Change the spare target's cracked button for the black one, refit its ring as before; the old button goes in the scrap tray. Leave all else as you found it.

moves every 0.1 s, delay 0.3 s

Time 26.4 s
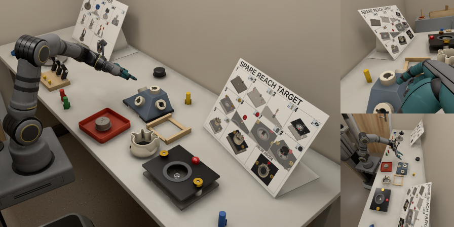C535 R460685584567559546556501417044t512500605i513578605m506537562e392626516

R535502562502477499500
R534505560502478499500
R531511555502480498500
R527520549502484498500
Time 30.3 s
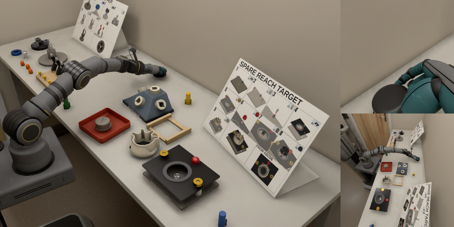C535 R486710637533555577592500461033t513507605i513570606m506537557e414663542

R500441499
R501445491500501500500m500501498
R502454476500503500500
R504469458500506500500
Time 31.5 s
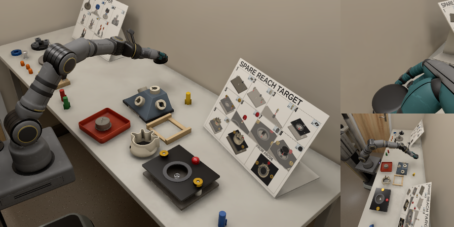C535 R489679609543555572586500449034t512507605i513570606m506538553e408636522

R507500429500511501500
R508501429500510501500
R508501429500510501500
R508501428499510501500
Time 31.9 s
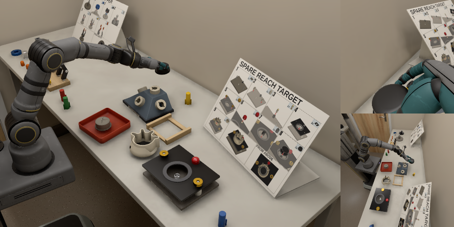C535 R492679589549555567581499441034t512507605i513570606m506538553e401628512

R507500429499510501500
R508500429499510501500
R508500430499511501500
R508500430499511501500
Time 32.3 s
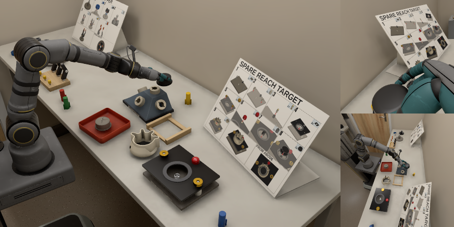C535 R494679562557556560573500431034t512507605i513570606m506538553e393623504

R507500430499511501500
R508500430499510501500
R508500430500510501500
R508500430500510501500
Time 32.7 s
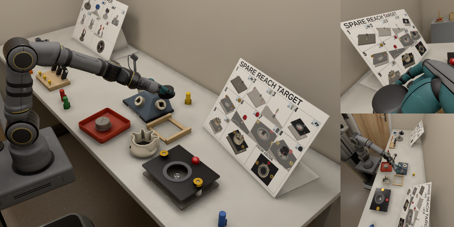C535 R497679539563557553564500423034t512507605i513570606m506538553e387621500

R507500430500510501500
R507500430499510500500
R507500430499510500500
R508502431499510500500
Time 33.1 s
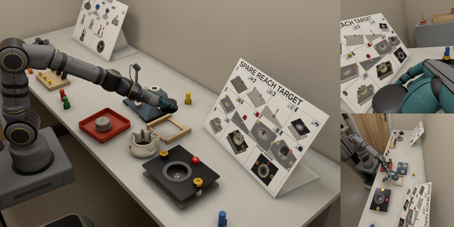C535 R499679515568557545555501416034t512507605i513570606m506538553e383620497

R508504432499510501500
R507509436499509501500
R507515443500507501500
R506522450500505500500
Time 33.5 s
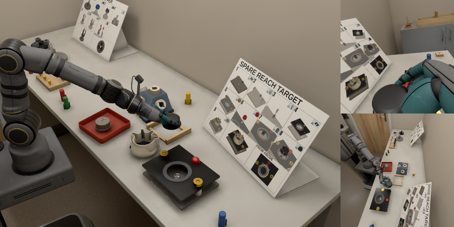C535 R501679492573558537545500411034t512507605i513570606m506538553e384620495

R505527455500504500500
R504528460
R504525467500502500500t502514499
R503518477500502500500
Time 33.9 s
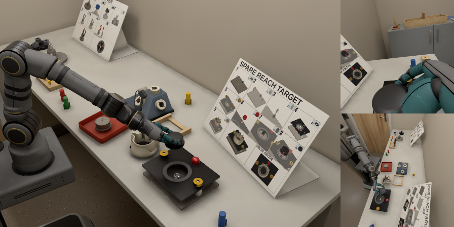C535 R504683472575559530538500407034t512507605i513570606m506538553e389621493

R502510488
hold
hold
hold
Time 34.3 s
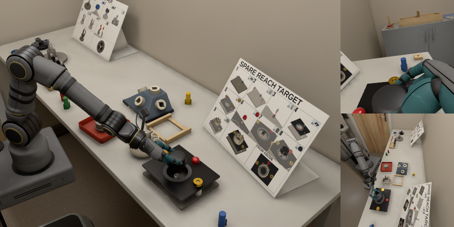C535 R505692460576559528535500406034t513507605i513570606m506538553e396623489

R501506500498500501500
R502513501497500502500
R502517501
R501517501
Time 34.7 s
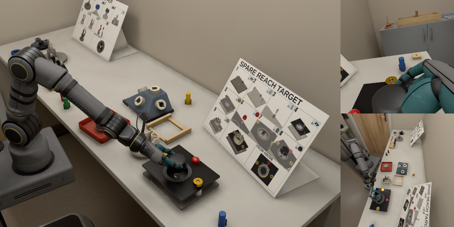C535 R505693459576559528534500406034t513507605i513570606m506538553e397624488

R500515500
R500514500
R500513500
R500511500
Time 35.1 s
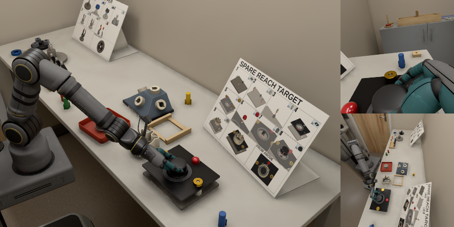C535 R505697459575561526534498406034t513507605i513570606m506538553e399625488

R500508500
hold
hold
hold
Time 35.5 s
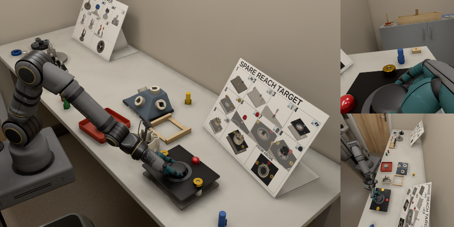C535 R505702459575561526534498406034t513507605i513570606m506538553e402626487

R501499500t500511499i500490499
R501498500t500504500i500496500
Rt500499500i500501500
R500495500t500499500
R500485500t500498500i500502500
R500473501t500498500i500502500
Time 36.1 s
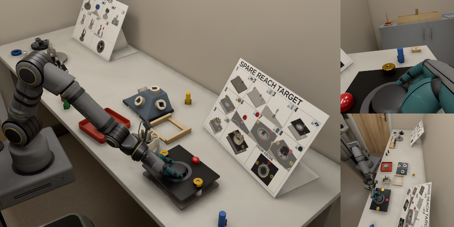C535 R505703459575561526534498406034t513507605i513570606m506538553e402626486

R500459501499499500500t500494500i500506500m500500501
R499452503500498500500t500489500i500511500m500499505
R495459506500494500500t500486498i500515498m500498506
R490474511501490499500m500499506
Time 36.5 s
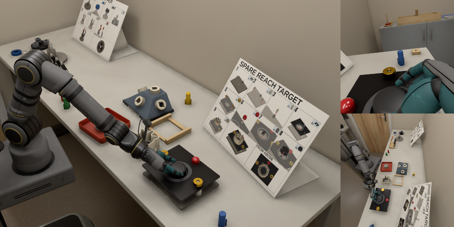C535 R505699459575561526534498406038t513505605i513573606m506538553e400625487

R487487513501488499500t500494499m500500505
R486494514500487500500
R486496515500487500500
R486499515500487500500m500500501
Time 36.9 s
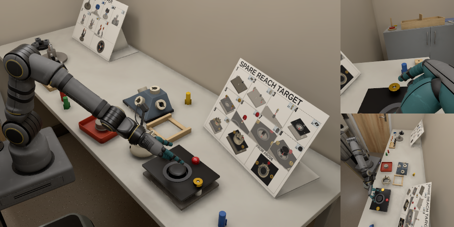C535 R504686461574560530539498408056t513492604i513587605m506536558e392622490

R486501516501486500500
R483501519501482500500
R480502523501479500500
R476502526502477501500
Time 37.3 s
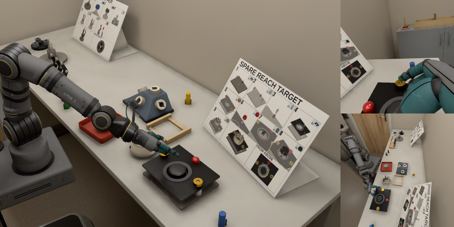C535 R499684465570560539550498413060t513489603i513587605m506536561e386621489

R475503527502476501500
R474502527502476501500
R475502526501476500500
R476504527501476500500
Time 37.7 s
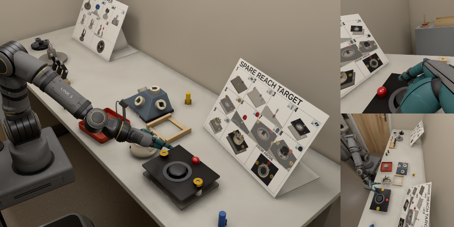C535 R492684473560559554568498427060t513489603i513587604m506536562e383620492

R477508529501477500500
R479516530502479500500
R482522529501482499500
R487526525501487499500
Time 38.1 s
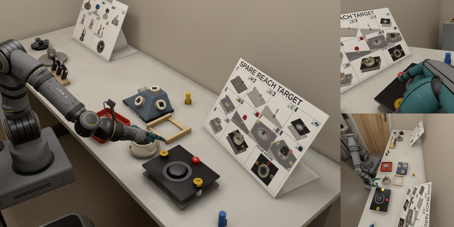C535 R483685482543559569585499448060t513489603i513587604m506536562e381620494

R491525519
R496517512
R498509506500499501500
hold
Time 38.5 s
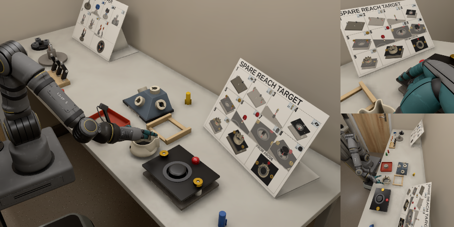C535 R476691492528558577594499467060t513489603i513587604m506536562e382620492

hold
hold
hold
hold
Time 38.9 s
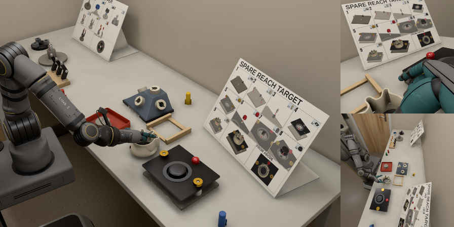C535 R475695495525557578595500469060t513489603i513587604m506536562e383621490

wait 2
R501500500m500500501
Ri502502499m499501508
Ri503502500m498510528
Ri504502500m498535540
Ri504503499m499546533
Rm500543517
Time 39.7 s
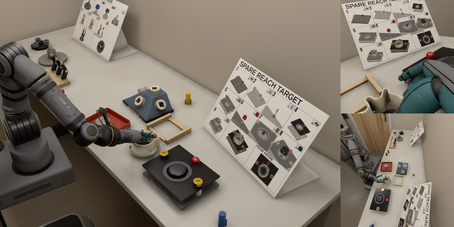C535 R475695495525557578595500469059t513489603i514587605m505536567e384621490

Ri501501500m500526503
Rm500512500
hold
hold
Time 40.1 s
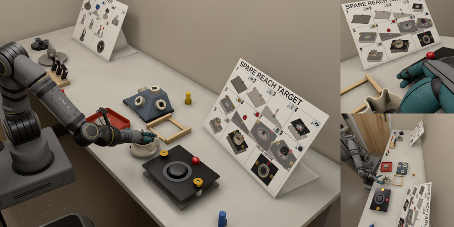C535 R475695495525557578595500469080t513489603i518587605m504582606e384621490

R502509503
R503518505500499500500
R503525507501499500500
R503525507
R502520507
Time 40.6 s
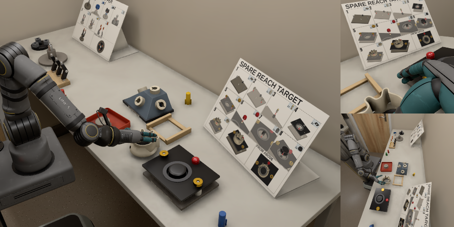C535 R475696495525557578595500469080t513489603i518589604m503589605e384621490

R502515506t500507501i500498501m500497500
R502510503t500513501i500492501m500492500
R501506501t500509501i500489501m500488500
R501503500i500491500m500488500
